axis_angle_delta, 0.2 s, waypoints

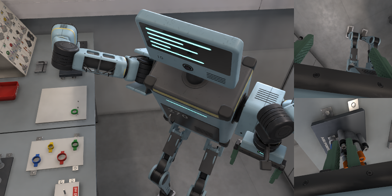R 46 -746 85, -7 -20 -98, 64 -76 11, 14. L 319 292 244, 0 0 -100, 0 -100 0, 110. Base. Camera 909 260 951, -65 -38 -66, -53 85 3

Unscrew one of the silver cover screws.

right position: -0.1 0.0 0.0; rotation: 0.07 0.20 0.98 16.8; gripper: 0.2
left position: 0.0 0.0 0.0
base: 0.0 0.0 0.0
